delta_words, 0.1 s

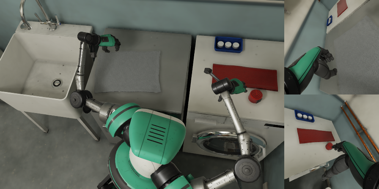R 306 1142 609, 0 100 0, 83 0 56, 96, tips 15 -12 123, 21 106 124, 4 106 125, -13 107 122, -28 104 102. L -297 1218 972, 0 98 21, -97 5 -24, 33, tips 15 -24 124, 21 -71 125, 4 -73 125, -12 -74 122, -27 -76 109. Camera 1366, -9 87 48, 100 10 0

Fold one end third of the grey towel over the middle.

R right 0 L left 37 down 24 away 32 tipaway 3 cw 4 tipleft 1 open 5t499504501i500498501m500501500r500500500l500500500
